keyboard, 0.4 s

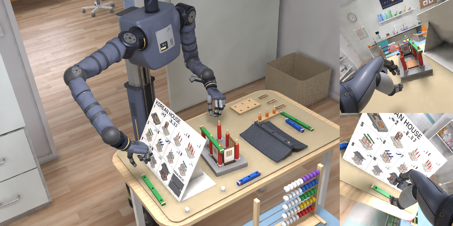R -228 1112 1338, 0 100 0, 89 0 46, 34, tips 14 22 124, 23 72 125, 6 71 125, -10 40 66, -21 39 59. L 121 1140 1711, -12 88 -46, -50 34 80, 31, tips 15 -23 124, 23 -69 125, 6 -70 125, -10 -40 66, -21 -39 59. Base. Camera 1263, -5 55 84, 100 9 0

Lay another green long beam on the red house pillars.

R> d23 f31 s18 x1
